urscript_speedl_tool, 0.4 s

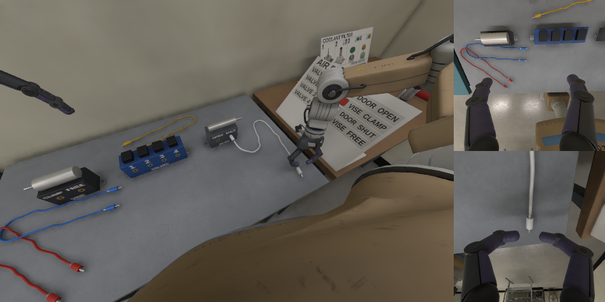R 299 521 306, 5 97 -25, 98 0 20, 30, tips 0 -23 130, 0 23 130. L -397 199 218, 0 100 0, 90 0 44, 126, tips 0 75 146, 0 -74 147. Base. Head -26 54. Camera 566, 0 81 58, 100 0 0

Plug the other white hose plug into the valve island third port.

speedl(in_tool([0.012, 0.004, 0.091, -0.01, -0.01, -0.02]), a=5) # right
rq_move(194) # right
set_thumb([0.000, 0.000, 0.000]) # right
set_index([0.000, 0.000, 0.000]) # right
speedl(in_tool([0.000, 0.000, 0.000, 0.00, 0.00, 0.00]), a=5) # left
rq_move(0) # left
set_thumb([0.000, 0.000, 0.000]) # left
set_index([0.000, 0.000, 0.000]) # left
set_base([0.000, 0.000, 0.000])
set_head([0.00, 0.00])
